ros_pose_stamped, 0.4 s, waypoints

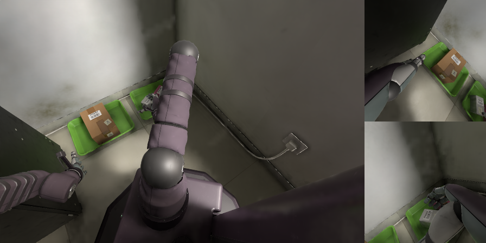R 325 -636 205, 79 -21 -57, -22 -97 6, 102, tips 15 -16 140, 21 100 140, 4 100 140, -12 101 136, -28 103 121. L 410 -271 291, -27 -79 -55, -81 -12 58, 32, tips 61 -118 83, 27 -159 110, 4 -171 116, -18 -161 111, -41 -134 99. Camera -16 -69 1033, 10 -51 -85, -98 -19 0
right_pose: {position: {x: 0.3252, y: -0.6362, z: 0.2055}, orientation: {x: 0.882, y: -0.084, z: 0.457, w: 0.077}}
right_gripper: {position: 0.1015}
right_thumb: {thumb_x: 0.0148, thumb_y: -0.0164, thumb_z: 0.1396}
right_index: {index_x: 0.0208, index_y: 0.0999, index_z: 0.1405}
right_middle: {middle_x: 0.0036, middle_y: 0.1004, middle_z: 0.1404}
right_ring: {ring_x: -0.0124, ring_y: 0.1007, ring_z: 0.1361}
right_little: {little_x: -0.0281, little_y: 0.1034, little_z: 0.1206}
left_pose: {position: {x: 0.4103, y: -0.2707, z: 0.2912}, orientation: {x: 0.740, y: -0.475, z: 0.113, w: 0.463}}
left_gripper: {position: 0.0316}
left_thumb: {thumb_x: 0.0614, thumb_y: -0.1184, thumb_z: 0.0828}
left_index: {index_x: 0.0268, index_y: -0.1594, index_z: 0.1098}
left_middle: {middle_x: 0.0040, middle_y: -0.1707, middle_z: 0.1164}
left_ring: {ring_x: -0.0180, ring_y: -0.1614, ring_z: 0.1107}
left_little: {little_x: -0.0407, little_y: -0.1341, little_z: 0.0991}

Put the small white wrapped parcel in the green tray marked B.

finished: true
